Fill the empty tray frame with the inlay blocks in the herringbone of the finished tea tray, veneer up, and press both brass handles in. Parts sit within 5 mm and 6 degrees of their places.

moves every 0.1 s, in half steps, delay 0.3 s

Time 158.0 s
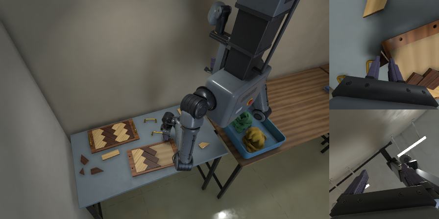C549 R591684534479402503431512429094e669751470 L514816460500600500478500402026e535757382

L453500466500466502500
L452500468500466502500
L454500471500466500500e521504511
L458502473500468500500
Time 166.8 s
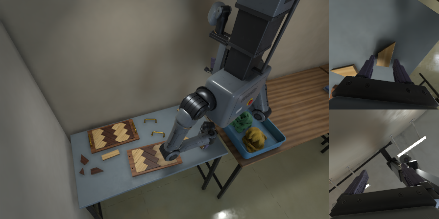C549 R591684534479402503431512429094e669751470 L581821450500600500558500418052e516758400

L502508498
L498506500
hold
L500500500
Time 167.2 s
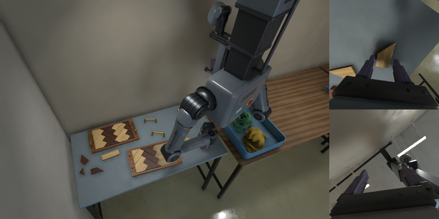C549 R592684534479402503431512429094e669751470 L581823449500600500558500419052e518758398

hold
hold
L500502500
hold
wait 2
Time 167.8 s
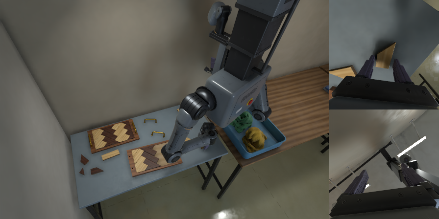C549 R591684534479402503431512429094e669751470 L581823449500600500558500419052e519758397

hold
hold
hold
L500500500500500500497
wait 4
L500500500500500500497
hold
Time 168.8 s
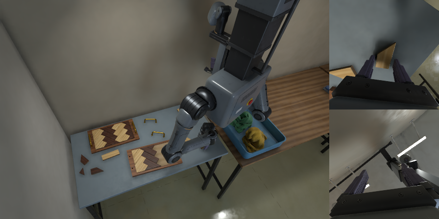C549 R591684534479402503431512429094e669751470 L581824449500600500558500419052e519758396

L500500500500500500497
hold
L500500500500500500497
hold
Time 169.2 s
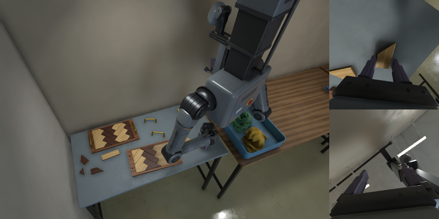C549 R591684534479402503431512429094e669751470 L581824449500600500558500419046e519758396

L500500500500500500497
hold
L500500500500500500497
hold
L500500500500500500497
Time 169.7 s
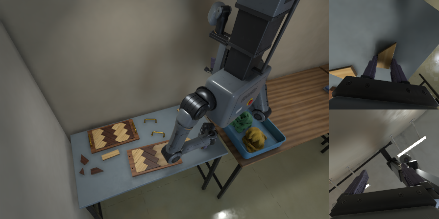C549 R591684534479402503431512429094e669751470 L581824449500600500558500419038e519758397

L500500500500500500497
hold
L500500500500500500497
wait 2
L500498500
L500492500
L502484502
L495478503
L477470505500496500500
L455466505500492500500
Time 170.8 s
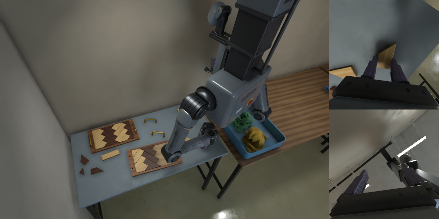C549 R592684534479402503431512429094e669751470 L581823449500600500558500419038e518758398

L429476503498490500500
L412490505498486500500
L408498506500484500500
L405502512500484500500e538488411
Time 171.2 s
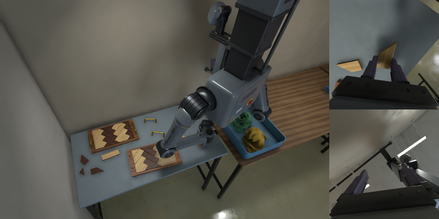C549 R592684534479402503431512429094e669751470 L576817450500600501561501420038e510756403

L404500515500484502500e555490418
L407498514500484502500
L403498513502484502500
L397500510502484502500e573506471
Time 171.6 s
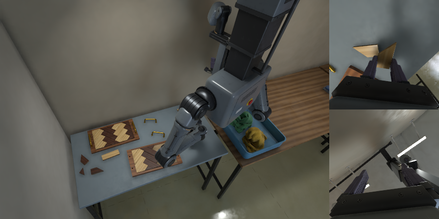C549 R591684534479402503431512429094e669751470 L556815452501600500569499428038e512753385

L396504502500484502500
L400508494500484502500
L401506487500484502500e574510507
L405502471500484502500
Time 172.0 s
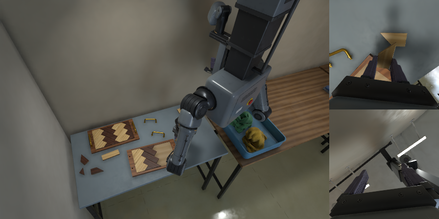C549 R591684534479402503431512429094e669751470 L534814455500600500578500437038e527753375

L414504454500484502500
L425506450498486500500
L444506459498492500500
L458504469500496502500
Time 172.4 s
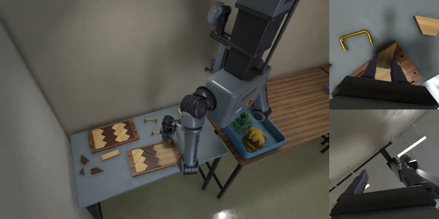C549 R592684534479402503431512429094e669751470 L512815452500600500585500447038e543755377

L475506478
L486506486
L493508493
L498508498
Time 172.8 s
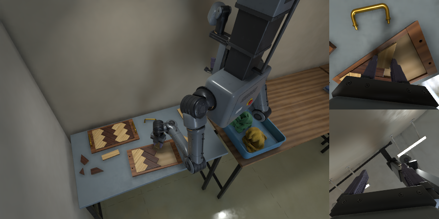C549 R591684534479402503431512429094e669751470 L499815443500600500588500453038e552756381

hold
hold
hold
hold
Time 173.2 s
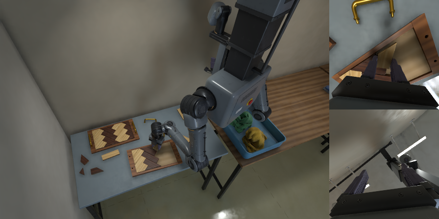C549 R591684534479402503431512429094e669751470 L497817441499600500588501453038e555757384

hold
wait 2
L498502500
L498504502
L499504504
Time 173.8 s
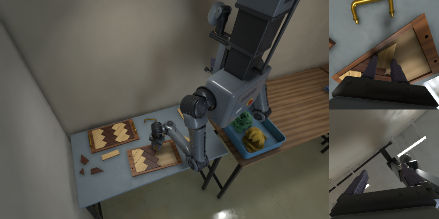C549 R591684534479402503431512429094e669751470 L497817441499600500588501453038e555757384

L500504502
L500506500
L500506500
L500506500
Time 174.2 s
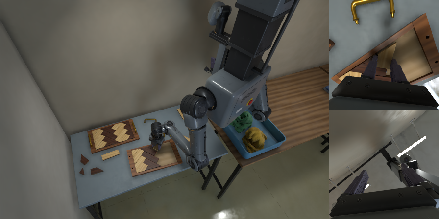C549 R591684534479402503431512429094e669751470 L497818441499600500588500453038e555757385

L498506500
L498506500
hold
hold
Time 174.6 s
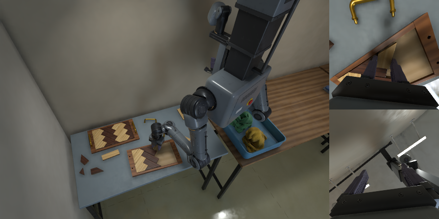C549 R591684534479402503431512429094e669751470 L497819441499600500588500453038e557757387

L498500500
hold
L496500501
L496500501
L496500501
